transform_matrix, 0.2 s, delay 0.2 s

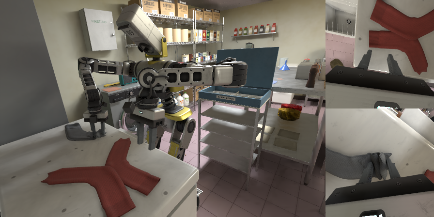R 422 -86 866, 4 -4 -100, -70 71 -6, 39. L 442 350 983, 18 1 -98, 2 -100 -1, 45. Base. Camera 717 721 1266, -66 -67 -34, -70 71 -6
right matrix: -0.710 -0.703 0.040 0.422 -0.704 0.709 -0.039 -0.086 -0.001 -0.056 -0.998 0.866; gripper: 0.039
left matrix: 0.984 0.021 0.176 0.442 0.020 -1.000 0.009 0.350 0.176 -0.005 -0.984 0.983; gripper: 0.045
base: 0.000 0.000 0.000

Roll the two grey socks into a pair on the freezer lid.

right matrix: -0.710 -0.703 0.031 0.426 -0.704 0.709 -0.035 -0.092 0.003 -0.047 -0.999 0.862; gripper: 0.030
left matrix: 0.984 0.021 0.176 0.442 0.020 -1.000 0.009 0.349 0.176 -0.006 -0.984 0.983
